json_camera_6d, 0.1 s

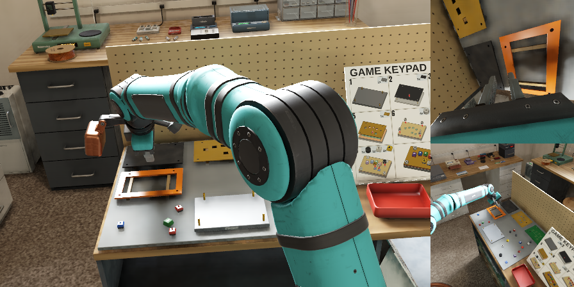R -171 22 1172, 4 55 83, 6 83 -55, 26. Base. Camera 1412, -6 -87 -49
{"arm": {"position": [-0.171, 0.022, 1.172], "rotation": [0.998, -0.070, 0.000, 0.059, 0.832, -0.552], "gripper": 0.026}, "base": [0.000, 0.000, 0.000]}

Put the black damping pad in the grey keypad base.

{"arm": {"position": [-0.175, 0.035, 1.211], "rotation": [0.998, -0.068, 0.002, 0.060, 0.873, -0.484], "gripper": 0.021}, "base": [0.000, 0.000, 0.000]}
